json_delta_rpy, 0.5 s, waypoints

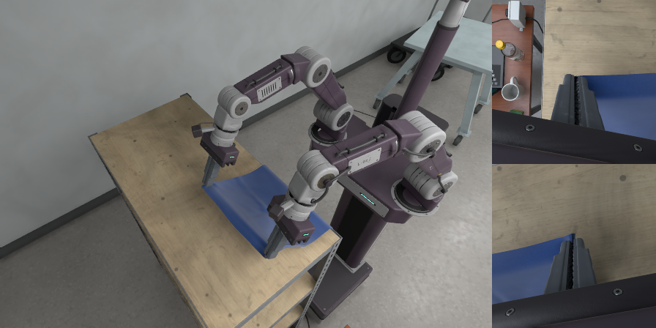R 583 -208 1359, 42 0 -91, 0 -100 0, 3. L 582 76 1359, 42 0 -91, -19 -98 -8, 3. Camera 824 303 2082, -39 -52 -76, -79 61 -1

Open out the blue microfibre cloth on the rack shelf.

{"right": {"position": {"x": 84.2, "y": -0.2, "z": -73.3}, "rotation": {"roll": -0.2, "pitch": -2.0, "yaw": 0.2}, "grip": 0.00}, "left": {"position": {"x": 84.0, "y": 1.2, "z": -74.7}, "rotation": {"roll": 0.4, "pitch": -3.8, "yaw": -0.3}, "grip": 0.00}}
